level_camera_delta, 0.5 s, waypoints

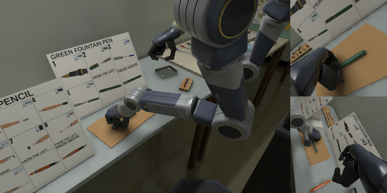R 69 371 741, 0 100 0, -100 0 6, 13, tips 17 28 107, 18 67 108, 6 43 74, -10 40 66, -22 39 60. L -106 610 609, -1 100 0, 76 0 -65, 2, tips 18 -34 106, 19 -57 107, 6 -44 69, -10 -40 61, -21 -40 56. Base. Camera 611, 0 60 80, 100 0 0

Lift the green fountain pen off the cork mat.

R500500500500500500499t500499500i499499500m500500500r499501500l501499500 L500494501500500499498t500493497i501508496m500500496r499498497l500499497 B500500500
